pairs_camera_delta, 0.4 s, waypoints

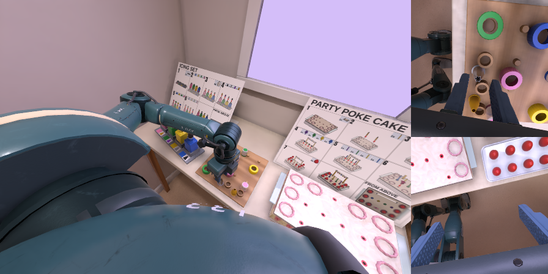R 451 232 112, 0 69 72, 79 44 -43, 110. L 59 143 513, 0 69 72, 72 -50 48, 31. Base. Head 38 46. Camera 534, 0 -69 -72

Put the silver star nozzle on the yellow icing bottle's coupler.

R: position x=+0 y=+0 z=+0 | L: position x=-2 y=+29 z=+27 rotation rx=+0.0 ry=-0.4 rz=-0.3 | base forward=+0 left=+0 turn_left=+0.0 | head pan=-0.1 tilt=+0.0
